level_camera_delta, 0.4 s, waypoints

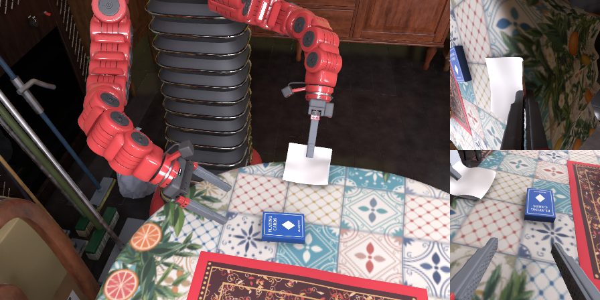R -35 670 512, 77 63 -8, -10 0 -99, 80. L 189 702 690, -16 77 -62, 18 64 74, 2. Camera 717, -3 70 71, 100 5 0

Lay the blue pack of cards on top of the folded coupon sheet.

R524502493500500500500 L499500500501500499498
